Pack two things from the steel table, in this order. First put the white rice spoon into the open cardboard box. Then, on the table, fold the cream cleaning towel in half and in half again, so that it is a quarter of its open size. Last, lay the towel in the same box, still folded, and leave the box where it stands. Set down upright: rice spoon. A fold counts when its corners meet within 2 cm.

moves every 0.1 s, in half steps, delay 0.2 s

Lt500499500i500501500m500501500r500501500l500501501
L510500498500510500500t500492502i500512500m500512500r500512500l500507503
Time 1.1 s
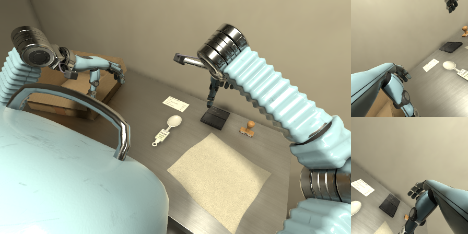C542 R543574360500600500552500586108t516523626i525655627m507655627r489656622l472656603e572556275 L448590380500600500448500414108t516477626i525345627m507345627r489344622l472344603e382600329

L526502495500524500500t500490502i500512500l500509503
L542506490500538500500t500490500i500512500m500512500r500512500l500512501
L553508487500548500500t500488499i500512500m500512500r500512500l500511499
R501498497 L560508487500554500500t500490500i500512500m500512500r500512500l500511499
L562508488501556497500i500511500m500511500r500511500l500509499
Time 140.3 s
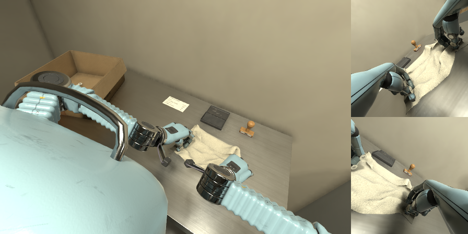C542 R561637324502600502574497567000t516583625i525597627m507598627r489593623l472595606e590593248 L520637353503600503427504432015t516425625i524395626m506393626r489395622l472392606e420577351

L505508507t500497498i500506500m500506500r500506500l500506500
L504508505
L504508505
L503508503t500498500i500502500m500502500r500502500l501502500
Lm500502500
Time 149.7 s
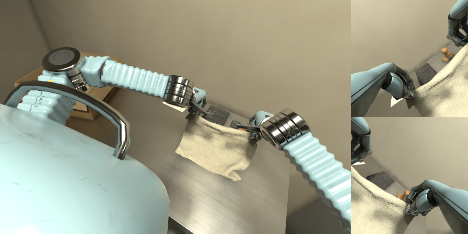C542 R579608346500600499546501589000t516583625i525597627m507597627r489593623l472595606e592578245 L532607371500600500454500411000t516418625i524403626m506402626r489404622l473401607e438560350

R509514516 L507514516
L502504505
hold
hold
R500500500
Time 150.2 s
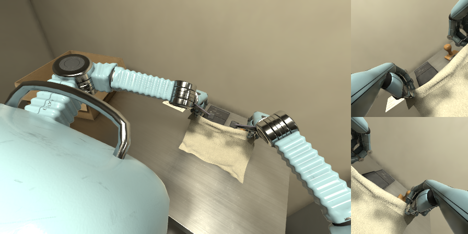C542 R583615354500600499546501589000t516583625i525597627m507597627r489593623l472595606e590583249 L535614378500600500454500411000t516418625i524403626m506402626r489404622l473401607e441564350

hold
L499498498
R500498500
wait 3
R493476488 L493476488
R487452475 L487452475
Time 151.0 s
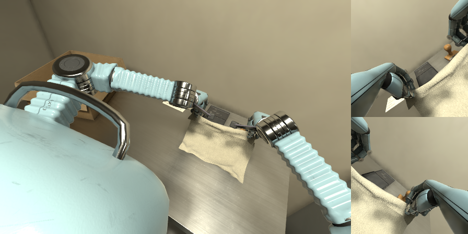C542 R583614354500600499546501589000t516583625i525597627m507597627r489593623l472595606e590583249 L535614378500600500454500411000t516418625i524403626m506402626r489404622l473401607e441564350

R482432464 L482434464
R479426461500498500500 L481428461
R479424461 L481424461e490454487
R478422459 L479424461e487454486
R476424456500500500500 L477426458e489458485
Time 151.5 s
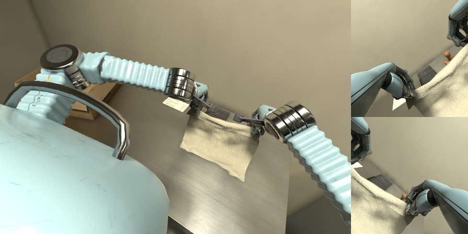C542 R579600346500600500546500589000t516583625i525597627m507597627r489593623l472595606e591577245 L531599370501600501454501411000t516418625i524403626m506402626r489404622l473401607e438557349

R478428455e499456478 L476430456e491460484
R478432455 L478432455
R476436456 L478438455
R479450463 L481450462
R486462473 L486462473
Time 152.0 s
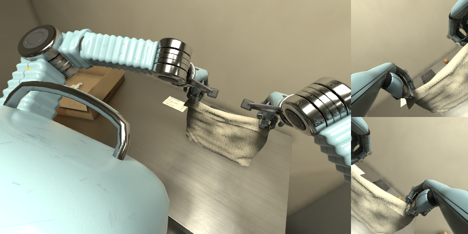C542 R573580334500600501546499589000t516583625i525597627m507597627r489593623l472595606e591566240 L525580359501600501454501411000t516418625i524403626m506402626r489404622l473401607e435546345

R494478485 L492478486
hold
hold
hold
hold
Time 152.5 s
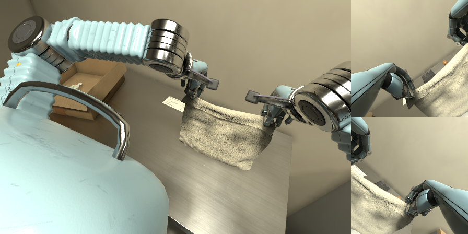C542 R571573329500600500546500589000t516583625i525597627m507597627r489593623l472595606e591561238 L523573354500600500454501411000t516418625i524403626m506402626r489404622l473401607e433542343

hold
hold
hold
hold
hold
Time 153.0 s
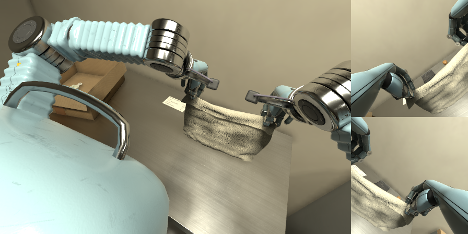C542 R571574329500600500546500589000t516583625i525597627m507597627r489593623l472595606e591561238 L523573354500600500454500411000t516418625i524403626m506402626r489404622l473401607e433542343

hold
hold
hold
hold
hold
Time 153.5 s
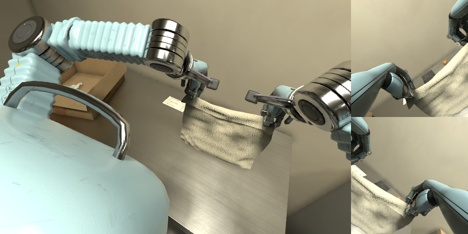C542 R571574329500600500546500589000t516583625i525597627m507597627r489593623l472595606e591561238 L523573354500600500454500411000t516418625i524403626m506402626r489404622l473401607e433542343

hold
hold
hold
hold
hold
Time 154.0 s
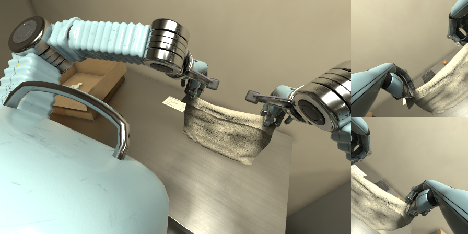C542 R571574329500600500546500589000t516583625i525597627m507597627r489593623l472595606e591561238 L523573354500600500454500411000t516418625i524403626m506402626r489404622l473401607e433542343

hold
hold
hold
hold
hold
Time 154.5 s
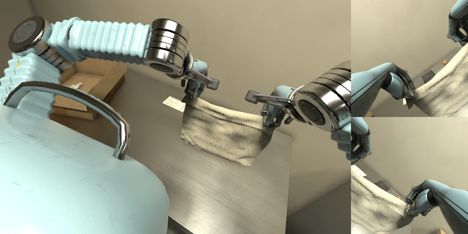C542 R571574329500600500546500589000t516583625i525597627m507597627r489593623l472595606e591561238 L523573354500600500454500411000t516418625i524403626m506402626r489404622l473401607e433542343

hold
hold
hold
hold
hold
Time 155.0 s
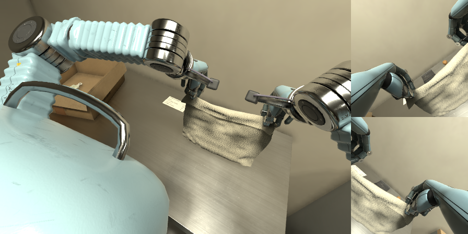C542 R571574329500600500546500589000t516583625i525597627m507597627r489593623l472595606e591561238 L523573354500600500454500411000t516418625i524403626m506402626r489404622l473401607e433542343

hold
hold
hold
hold
hold
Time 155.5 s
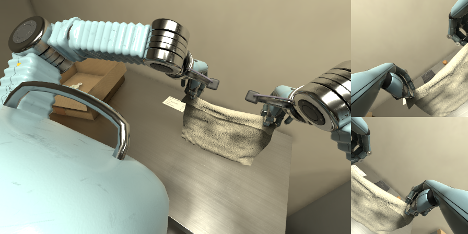C542 R571574329500600500546500589000t516583625i525597627m507597627r489593623l472595606e591561238 L523573354500600500454500411000t516418625i524403626m506402626r489404622l473401607e433542343

hold
hold
hold
hold
hold
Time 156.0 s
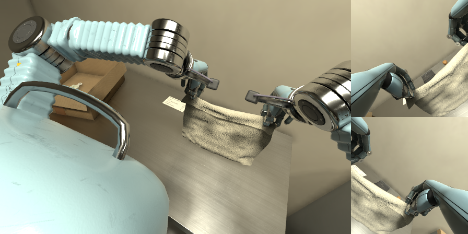C542 R571574329500600500546500589000t516583625i525597627m507597627r489593623l472595606e591561238 L523573354500600500454500411000t516418625i524403626m506402626r489404622l473401607e433542343

R478502459 L480502459
R458504418 L459504417
R449504398 L449504398e486474484
R450510402 L449510402e492470482
R459522417 L458522420
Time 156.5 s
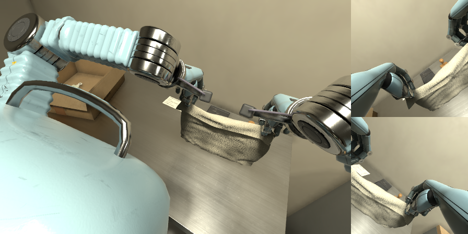C542 R565574318501600501546499589000t516583625i525597627m507597627r489593623l472595606e591560232 L517574343501600501454501411000t516418625i524403626m506401626r489404622l473401607e432540342

R471528443 L471528445
R502536505 L503536507
R538544577 L540544576
R573556647e511552589 L574558644e509562531
R593570686e504562614 L594572684e519572533
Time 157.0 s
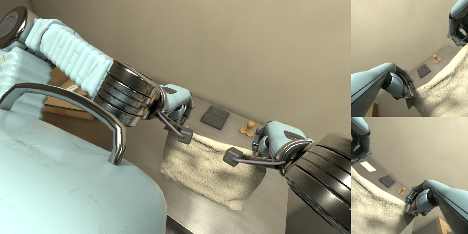C542 R560581307501600501546499589000t516583625i525597627m507597627r489593623l472595606e591559219 L512581332501600501454501411000t516418625i524403626m506402626r489404622l473401607e432537341

R594602684e494576612 L591600687e536582532
R582626656e487582591 L578624662e543588529
R550610594e489564551 L546608600e530572519
R520574535 L517572538e513544510
R502532504 L500532504
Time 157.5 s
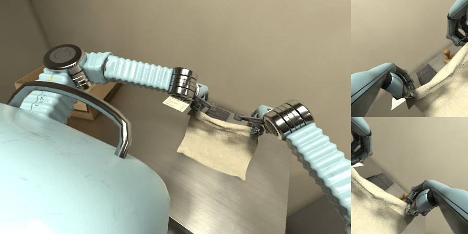C542 R582607351499600497545503589000t516583625i525597627m507597627r489593623l472595606e591577247 L534607376498600498454498411000t516418625i524403627m506401626r489404622l473401607e440557349

hold
hold
L500502500
hold
R499498498
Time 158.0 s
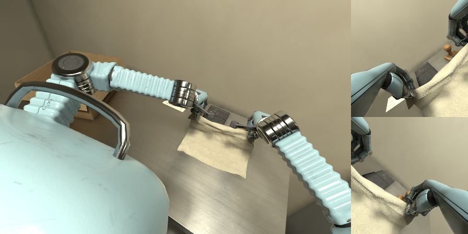C542 R583614353500600500546500589000t516583625i524597627m507597627r489593623l472595606e590582249 L535613378500600500454500411000t516418625i524403627m506402626r489404622l473401607e441563350

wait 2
L500498500
R499502492498498501500 L497502493498498501500
R495508478493496503500 L492510473493496503500
R492514466487496506500 L487516455487494506500
R491518460485494506500 L486518449485494506500
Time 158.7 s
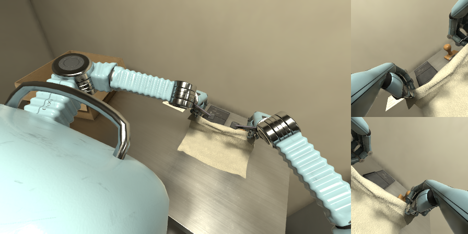C542 R582614352500600499545501589000t516583625i524597627m507597627r489593623l472595606e591582248 L535614377500600499455499411000t516418625i524403627m506402626r489404622l473401607e441563350

R489520459486494508500 L485520450486494508500
R486524458486496508500 L484524453486496508500
R487526460485498506500 L485526456485498506500
R485528465487498506500 L485528461485498506500
R486526469487500506500 L486528467487500506500e500500500
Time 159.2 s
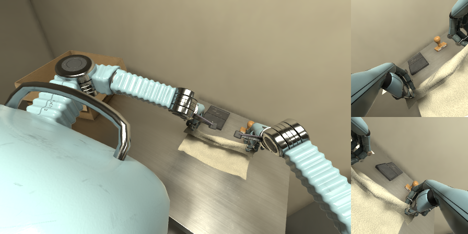C542 R579620340494599486540516590000t516583625i524597627m507597627r489593623l472595606e592581242 L530620363494599486460485410000t516418625i524403627m506402626r489404622l473401607e443564350

R487524471489500505500 L487526471489500505500e500502500
R490518478491500504500 L490518478493500503500
R494510487 L495508489
hold
hold
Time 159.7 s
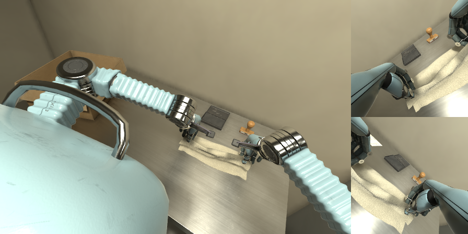C542 R576626333489597477539526588000t516583625i525597627m507597627r489593623l472595606e593582239 L527626355490597477461475411000t516418625i524403627m506402626r489404622l473401607e443565351

hold
hold
R503510503505500498500 L503510507504502498500
R507520506509502496500 L507520512507502497500
R507522506511502495500 L507522512509502496500
R507518506511502495500 L507516510511502495500
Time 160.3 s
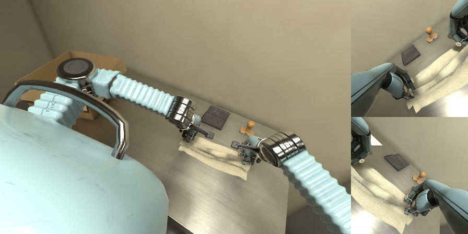C542 R576628333490597479540523589000t516583625i525597627m507597627r489593623l472595606e593583239 L527628356491597479460477411000t516418625i524403627m506402626r489404622l473401607e443566351

R506512504511502495500 L504512509511502495500
R503510503511502495500 L504510509511502495500
R505510502511502495500 L504510509511502495500
R506510504511502495500 L506510508511502495500
R506508504510502493500 L506510508511502495500
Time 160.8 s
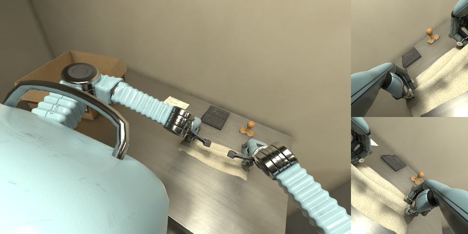C542 R578632335495599489542512590000t516583625i525597627m507597627r489593623l472595606e593586235 L530632359494599488458487410000t516418625i524403627m506402626r489404622l473401607e443570351

R503508503510502493500 L503510507511502495500
R503510501509502496500 L503508507509502496500
R503510503509502496500 L504506505508502494500
L503504503
hold
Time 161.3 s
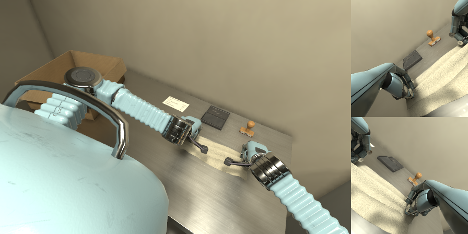C542 R580635336499600498544502590000t516583625i525597627m507597627r489593623l472595606e593590233 L531634362499600498456498410000t516418625i524403627m506402626r489404622l473401607e443573351

L498500501
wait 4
L498500501
hold
hold
hold
R502482505496502502500 L503480507497502503500
R504462514493502503500 L508462514493504505500
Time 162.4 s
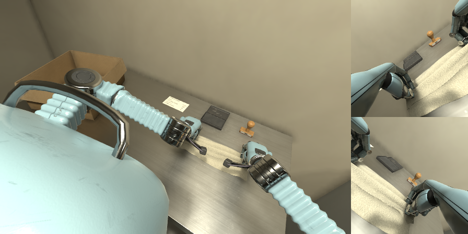C542 R580635337500600500544500590000t516583625i525597627m507597627r489593623l472595606e593591232 L531635362500600499455499411000t516418625i524403627m506402626r489404622l473401607e443574352

R506452519490502507500 L512452519489502505500e503464497
R508452523490504507500e497468538 L513452520489502505500e505464496
R512454527489502505500 L517454528489502505500e507470495
R516456532489500505500 L519456533489502505500
R519460538489500505500 L519460538490502507500
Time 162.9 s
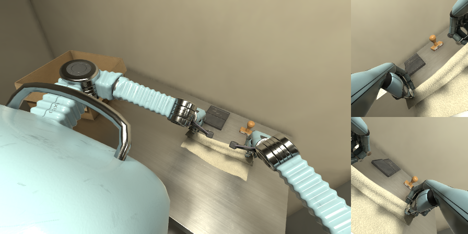C542 R582625341496600492547509588000t516583625i524597627m507597627r489593623l472595606e593586239 L534625367495600492454490412000t516418625i524403627m506402626r489404622l473401607e443567351

R519464538491502504500 L521462537492500506500
R516468532493500503500 L518470531493500503500
R510474524495500502500 L512476523495500502500
R506486513 L506486513
R502496504500500500500 L502494504
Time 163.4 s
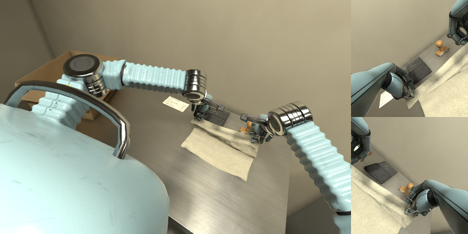C542 R586615350491598482546520587000t516583625i525597627m507597627r489593623l472595606e589580252 L539615376490598482454479414000t516418625i524403627m506402626r489404622l473401607e448562349

hold
hold
R500498500
hold
hold
hold
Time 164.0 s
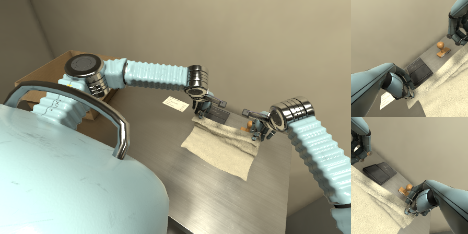C542 R587614351490598481546521586000t516583625i524597627m507597627r489593623l472595606e589579254 L539614377490598482454479414000t516418625i524403627m506402626r489404622l473401607e450562349

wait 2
R496506486493504503500 L499506492493502503500
R493514475488506507500 L498514486485506506500
R492518471484508509500 L497518484484508509500
R493520468482508510500 L498520481482508510500
R489524470482506510500 L495524478482506510500
R487532471482504510500 L490530476484504509500
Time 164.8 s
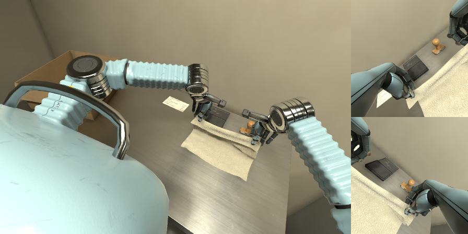C542 R586617346485596475548529583000t516583625i524597627m507597627r489593623l472595606e589579254 L539617374484595474452470418000t516418625i524403627m506402626r489404622l473401607e451563349

R486538473486502508500 L488536477488502507500
R489540479492500506500 L488540481492500506500
R495532489500500500500 L493534488500500500500
R499524498507500495500 L499524498507500497500e490504502
R501520502510500493500 L500520504510500493500
